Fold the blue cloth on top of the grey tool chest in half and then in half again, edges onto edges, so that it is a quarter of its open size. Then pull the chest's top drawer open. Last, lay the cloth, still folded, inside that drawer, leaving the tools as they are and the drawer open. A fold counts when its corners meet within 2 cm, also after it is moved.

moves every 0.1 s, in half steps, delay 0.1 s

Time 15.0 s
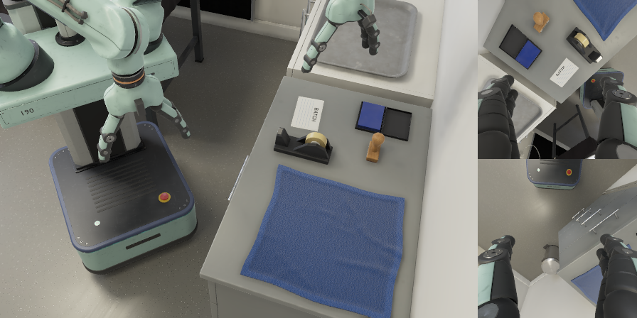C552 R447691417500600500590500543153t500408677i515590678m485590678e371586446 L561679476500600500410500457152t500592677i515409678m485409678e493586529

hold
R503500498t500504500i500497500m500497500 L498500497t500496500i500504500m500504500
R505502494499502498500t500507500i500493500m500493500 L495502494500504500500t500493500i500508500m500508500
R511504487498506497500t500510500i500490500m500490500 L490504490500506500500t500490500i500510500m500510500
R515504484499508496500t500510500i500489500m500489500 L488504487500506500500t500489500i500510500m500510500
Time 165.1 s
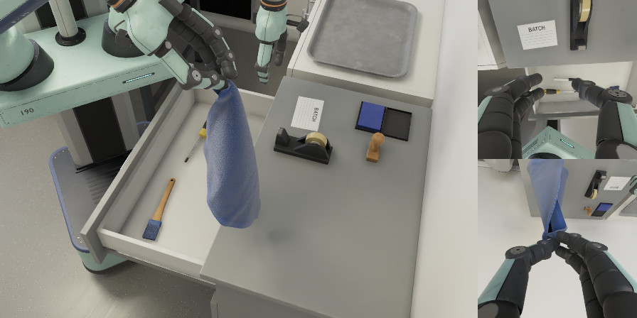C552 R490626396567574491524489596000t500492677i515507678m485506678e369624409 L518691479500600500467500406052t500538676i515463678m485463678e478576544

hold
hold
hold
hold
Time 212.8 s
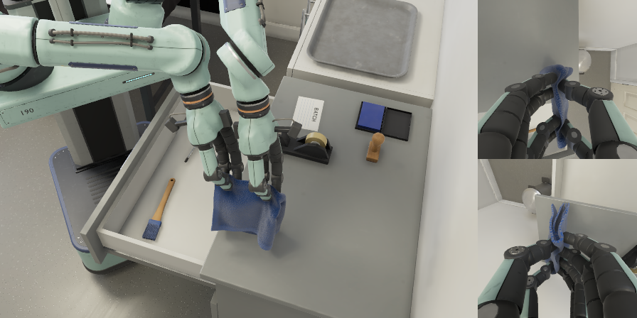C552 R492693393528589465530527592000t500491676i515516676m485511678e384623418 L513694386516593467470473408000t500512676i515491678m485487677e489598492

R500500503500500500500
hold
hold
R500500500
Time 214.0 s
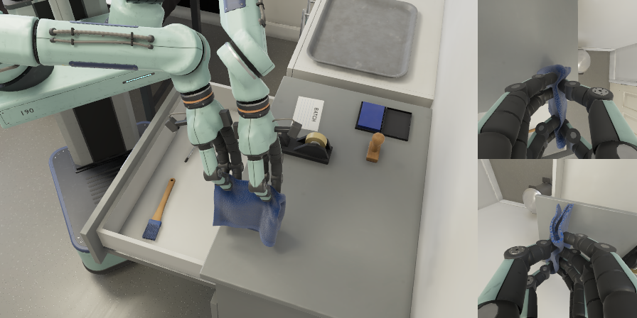C552 R492693393528589464530527592000t500491676i515516676m485511678e384623418 L513694386516593467470473408000t500512676i515491678m485487677e489598492

hold
hold
hold
hold
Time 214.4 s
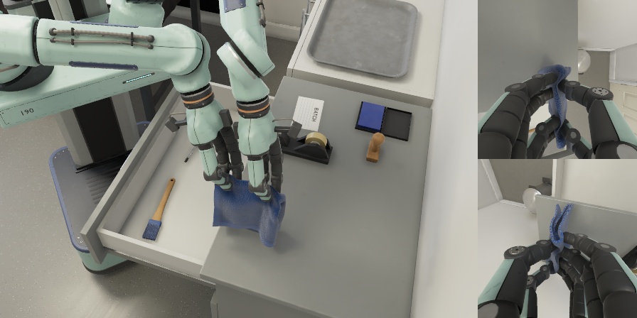C552 R492693393528589464530527592000t500491676i515516676m485511678e384623418 L513694386516593467470473408000t500512676i515491678m485487677e489598492

hold
hold
hold
hold
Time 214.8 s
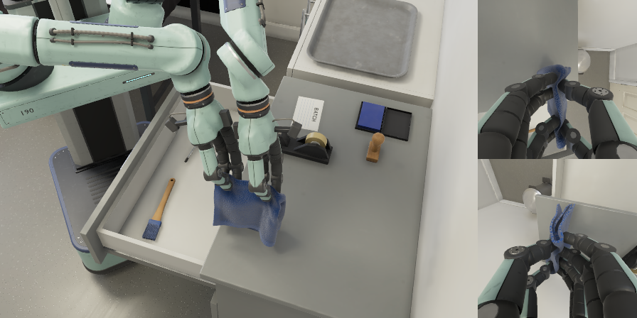C552 R492693393528589464530527592000t500491676i515516676m485511678e384623418 L513694386516593467470473408000t500512676i515491678m485487677e489598492

hold
hold
hold
hold
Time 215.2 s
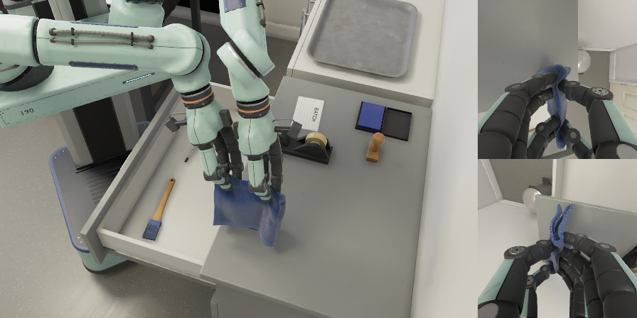C552 R492693393528589464530527592000t500491676i515516676m485511678e384623418 L513694386516593467470473408000t500512676i515491678m485487677e489598492

hold
hold
hold
hold
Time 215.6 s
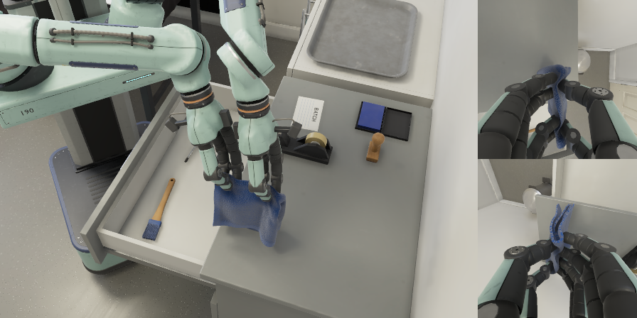C552 R492693393528589464530527592000t500491676i515516676m485511678e384623418 L513694386516593467470473408000t500512676i515491678m485487677e489598492

hold
R483500493497500502500 L487498492497500500500
R467500485494500502500 L469498485494500502500
R450498475491500501500e458486483 L452496475490500503500
R439500470490502503500e452484481 L443496469490500503500
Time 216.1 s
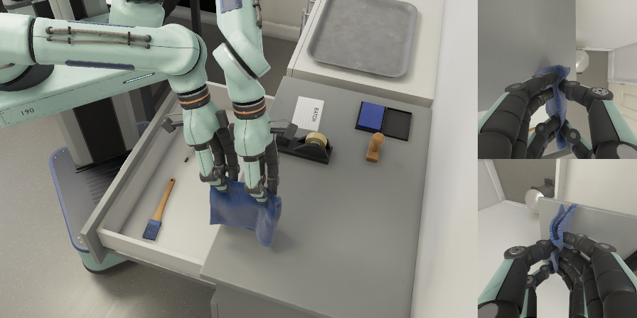C552 R489693391527589462529530591000t500491676i515516676m485511678e382621417 L510694385516592465471471409000t500512676i515491678m485487677e488598491

R435500468489502505500 L438496469490502503500
R434498467489502505500 L437496467488502504500
R435498468489502505500 L438498469486500505500
R435500468491500504500e450480492 L437498467488500504500
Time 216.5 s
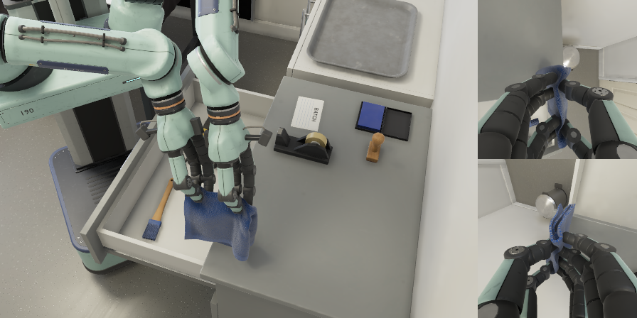C552 R476693385525586455529538588000t500490676i515515676m485511678e371617414 L497693378513590458470463412000t500512676i515491678m485487677e484596489

R435502468489500505500e450484492 L438500466488502504500e462490481
R434504467488502504500e454484494 L437502464488502504500e449486478
R435506468488502504500e456482497 L437502464486500505500e440484475
R437506467489502505500e459484498 L438504466486500505500e434486474
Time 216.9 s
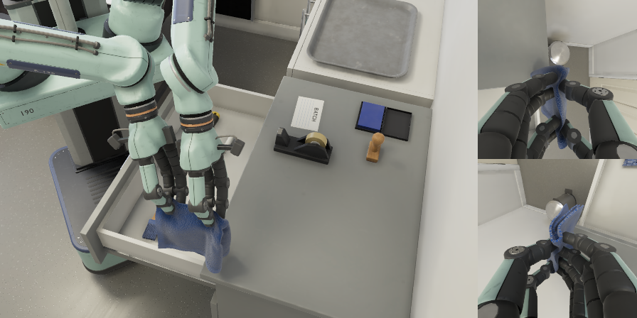C552 R462693378523582448529545584000t500490676i515515676m485510678e361613413 L483694371510586451471455415000t500512676i515491678m485487677e476595485

R437508467489502505500e460486499 L440506465488500504500e431490473
R437510467488502504500e460488499 L441508466488500504500e436496473
R440518469488502504500e467492499 L444516467488500504500e440502472
R447532472489502505500e478500494 L450528469488500504500e446508470
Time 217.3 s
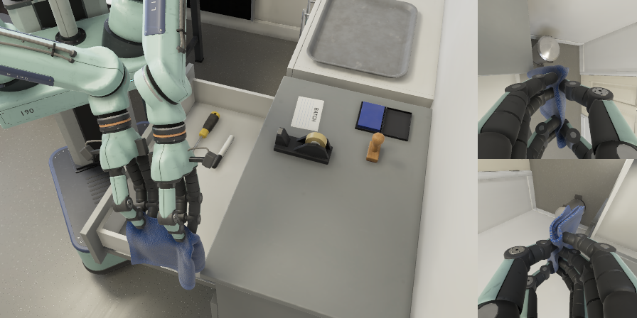C552 R449695370520578441528553580000t500490676i515515676m485510678e352610412 L469695363507582443472447420000t500512676i515492678m485487677e462593479

R462550478489500505500e495514489 L465548476488500504500e457516467
R477566485489500505500e511526485 L479562485488500504500e468524466
R489572491491500504500e521534482 L491570491490500503500e480530465
R493574497492500503500e524538482 L496572495491500501500
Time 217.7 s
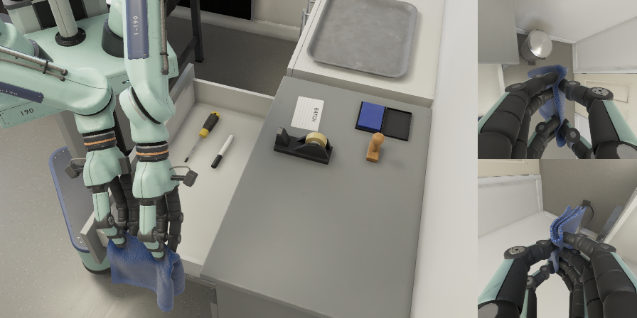C552 R440705365517574435527560575000t500490677i515515676m485510678e349612410 L460705358505578437474440424000t500512676i515492678m485488677e453596472

R497572502e527540483 L500572500494500502500
R500572507497500502500e530542483 L502572506e513536471
R506572515 L507570513496500501500
R508572524498500501500 L511574522
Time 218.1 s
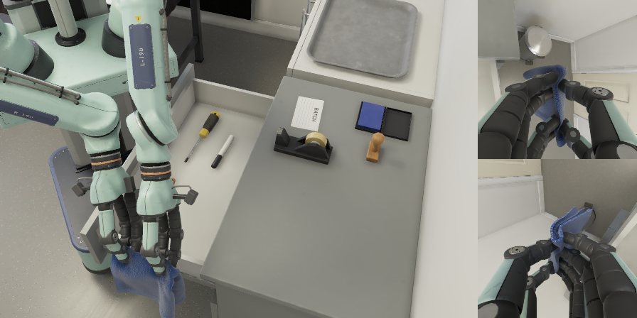C552 R439720365516572432526563573000t500490677i515515676m485510678e354621406 L459719358504575434474437427000t500512676i515492677m485488677e452603465

R512566533 L515568534e543532488
R514558544 L518556541e556524499
R519548553 L522548551e561520505
R519542558 L523542555
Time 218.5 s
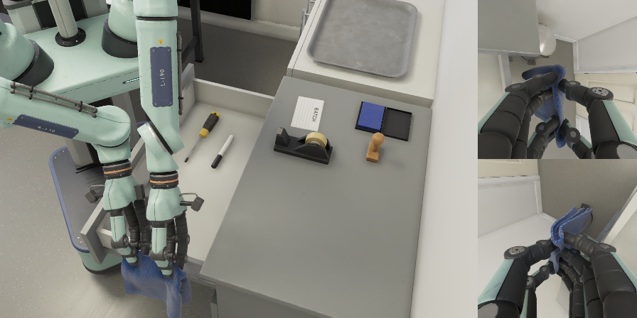C552 R441733371516571432525564573000t500490677i515515676m485510678e362629404 L462733364504574433474436428000t500512676i515492677m485488677e459610462

R521534564 L525532561
R522528568e552522514 L525526566
R521528566e553524516 L524526564
R521532564e555528517 L523530562
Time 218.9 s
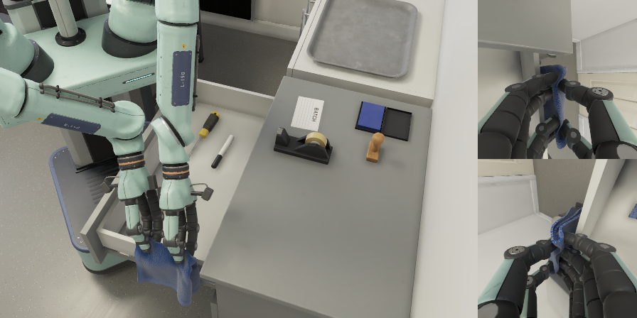C552 R446741384516571432525564573000t500490677i515515676m485510678e372633406 L466741377504574433474436428000t500512676i515492677m485488677e470611465

R519538560 L522536561
R518544559e558524525 L521542559
R518548556e563518533 L520548555
R517550554502500499500e560522531 L520550552503500500500e545536504
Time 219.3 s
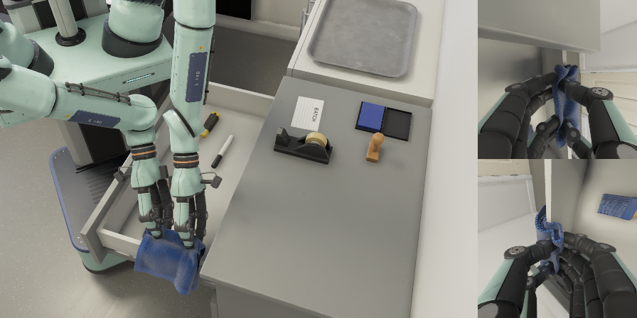C552 R450748396516571432525564573000t500490677i515515676m485510678e383639410 L470748389504574433474436428000t500512676i515492678m485488677e478614467

R518548556e559518537 L522548554e553536511
R518544559504502499500e557520538 L519544558503500500500e549534514
R520536565 L522536561e542526514
R521528566503500500500 L523526562502500499500e537518517
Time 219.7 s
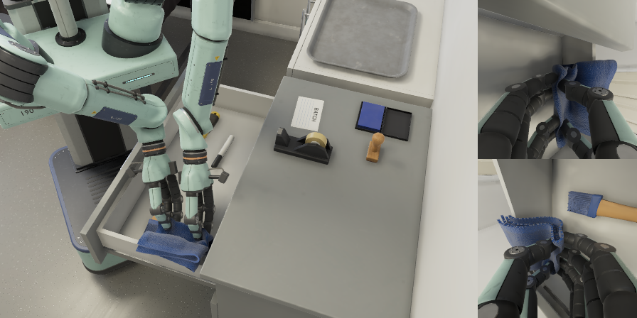C552 R454758408516572432526563573000t500490677i515515676m485510678e396643417 L474759401504575434474437427000t500512676i515492678m485488677e488622469

R522518568 L524518567e540512525
R523512570 L527512567502498499500
R522508568 L525506566
R519506560 L522504558500500500500
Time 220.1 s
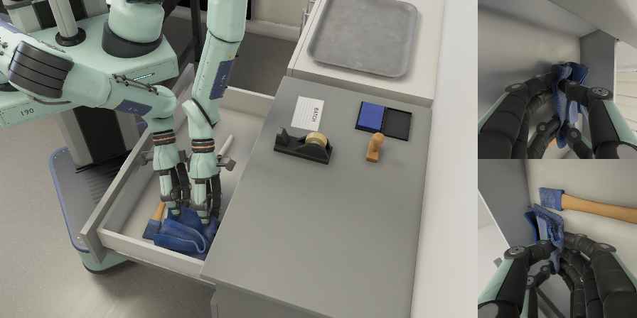C552 R459763422516573433526562574000t500490677i515515676m485510678e405647425 L479763415505576435474438426000t500512676i515492678m485488677e495624473

R516502545 L517502544
R511500532 L513502532
R503500515
L504498505
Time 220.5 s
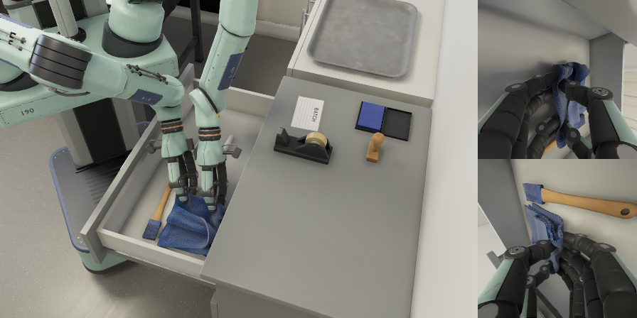C552 R462763432516573433526562574000t500490677i515515676m485510678e411648431 L482764424505576435474438426000t500512676i515492678m485488677e501625478

hold
hold
hold
R498484494494500502500 L500484493492500503500
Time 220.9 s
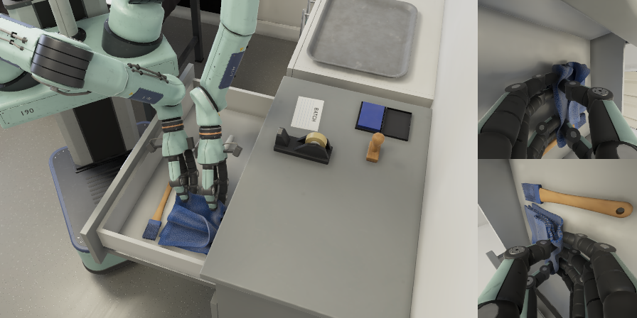C552 R462764432516573433526562574000t500490677i515515676m485510678e411648432 L483764425505576435474438426000t500512676i515492678m485488677e502625479

R496468488486500505500e510478520 L499468486485500506500
R494454482479500508500e516472533 L498454480479500508500
R491448474473500510500e522468544 L493448473473500510500e548512552
R488448467468500511500e525470551 L491448467468500511500e561530560
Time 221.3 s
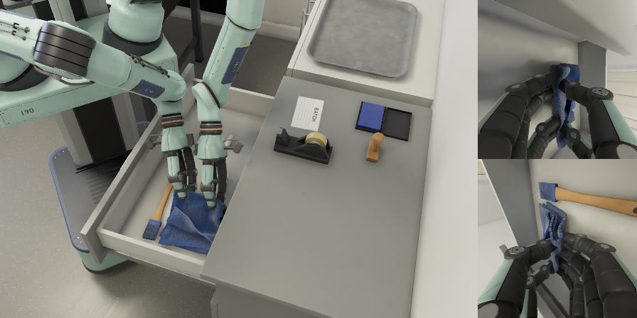C552 R461756429514565426523571567000t500490677i515515676m485510678e413644435 L482756422501568427476429433000t500512676i515492677m485488676e505624483

R487452462465502513500e527478554 L491452464464500511500e567550562
R488460459465502513500e527486554 L489458458464500511500e564564557
R488468459468500511500e527488557 L489464458467500512500e555568549
R491476467476500508500e523490552 L493472466474500509500e537556535
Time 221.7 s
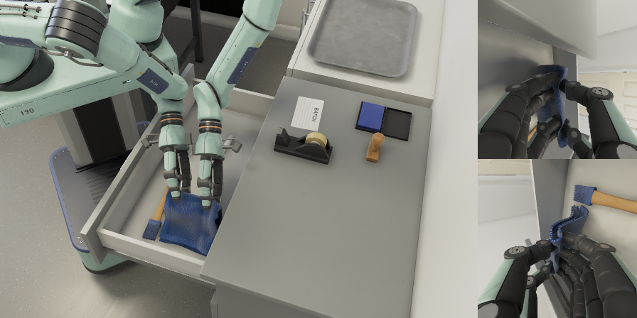C552 R459747421509547412517586548000t500490677i515515676m485510678e418639445 L479747413497550413483414452000t500513676i515492677m485488676e517633494

R492482476482502506500e517494540 L495482476480500507500i500524488e523540518
L498490487e510524507
R498498497 L500496493
R497498500498500501500
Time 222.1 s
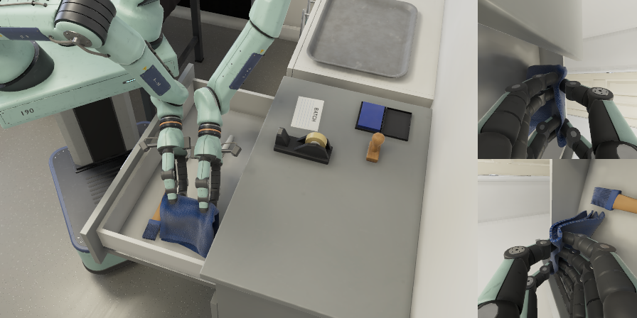C552 R458743416507538408514591539000t500490677i515515676m485509678e421638453 L478743409495540408486409461000t500513676i515493677m485488676e522641499

hold
R500500500
hold
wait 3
R503508515 L505506514
